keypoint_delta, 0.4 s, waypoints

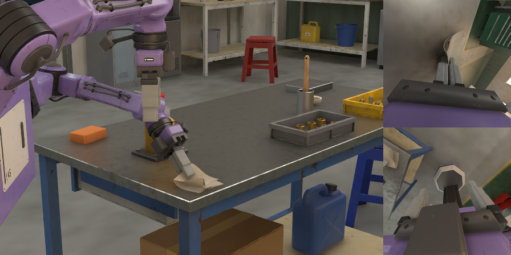R -82 307 1239, 0 100 0, 0 0 -100, 94. L -16 554 1545, 49 72 -50, 50 -70 -51, 7. Camera 1398, 0 27 96, 100 1 0

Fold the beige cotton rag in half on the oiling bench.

R500500500 L486502514502497498498503502
